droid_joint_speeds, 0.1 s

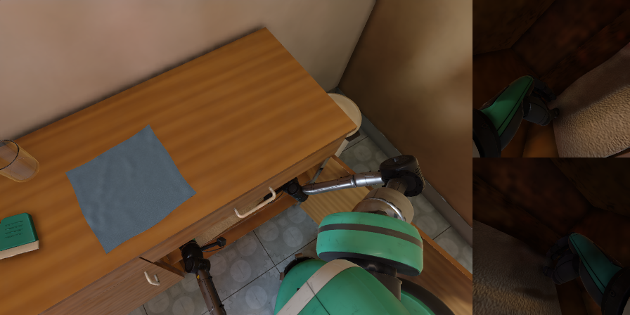R joints -25 50 5 106 138 51 -60, 380 -546 407, 29 -33 -90, 58 -69 44, 22, tips 15 28 124, 21 64 126, 5 67 127, -14 68 123, -29 68 111. L joints 67 -20 -64 27 -23 -4 54, 635 -247 403, 31 -31 -90, -63 64 -43, 21, tips 15 -30 124, 21 -64 126, 4 -69 127, -14 -67 123, -29 -69 110. Torso joints 23. Camera 372 -41 1518, 11 -42 -90, -97 -24 -1

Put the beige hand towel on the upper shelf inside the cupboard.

[-0.02, 0.05, 0.05, 0.01, 0.11, -0.03, -0.04, 0.55, 0.000, 0.000, 0.000, 0.000, 0.000, 0.000, -0.003, 0.018, -0.006, 0.009, 0.001, -0.008, 0.004, 0.022, -0.004, 0.04, -0.06, 0.03, -0.12, -0.01, 0.05, 0.00, 0.53, 0.001, 0.023, -0.005, 0.000, 0.000, 0.000, 0.000, -0.013, -0.002, 0.003, -0.021, 0.000, 0.000, 0.000, 0.000, 0.000]
